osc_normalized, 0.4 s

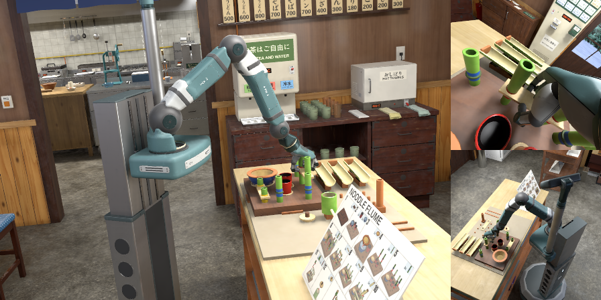R 433 403 100, -16 17 -97, 90 44 -7, 18, tips 17 24 107, 17 69 108, 7 45 63. Base. Camera 880 -1406 736, -38 88 -27, 92 37 -8

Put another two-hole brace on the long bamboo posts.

[0.002, 0.001, 0.005, 0.000, 0.000, 0.000, 0.46, -0.009, -0.077, 0.023, -0.013, 0.073, 0.014, 0.000, 0.000, 0.000, 0.000, 0.000, 0.000]
